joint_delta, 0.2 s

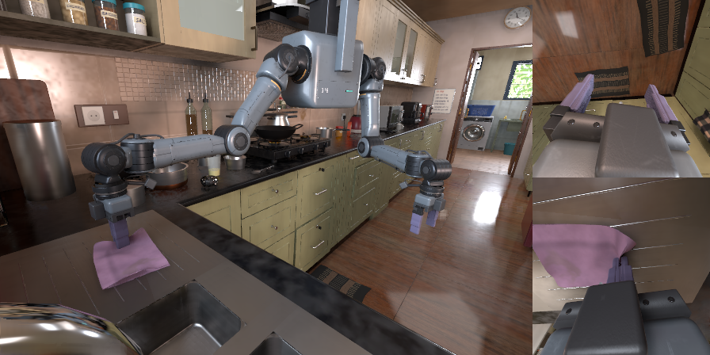R joints 12 36 76 57 -15 -95 7, 196 -816 918, 3 1 -100, -95 -32 -3, 3. L joints 7 -3 -19 86 -3 -94 21, 453 101 828, 0 0 -100, 0 -100 0, 94. Torso joints 533. Base. Camera 846 -798 1260, -81 50 -30, 52 85 1

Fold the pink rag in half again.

R503497455537508466523497 L500500500500500500500500 B500500500
